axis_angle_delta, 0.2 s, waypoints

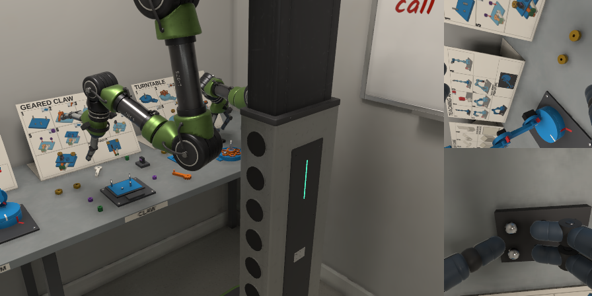R 547 -318 63, 0 1 -100, -2 100 1, 21, tips 0 -20 129, 12 19 131, -12 19 130. L 464 341 232, 80 21 -56, -54 -14 -83, 126, tips 0 75 145, 12 -74 147, -12 -74 147. Base. Camera -733 751 692, 70 -59 -39, -65 -76 -1

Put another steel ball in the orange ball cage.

right position: 1.0 -1.2 -1.2; rotation: -0.08 -0.04 -1.00 5.2; gripper: 2.1; thumb: 0.0 0.0 0.0; index: 0.0 0.0 0.0; middle: 0.0 0.0 0.0
left position: 0.0 0.0 0.0
base: 0.0 0.0 0.0
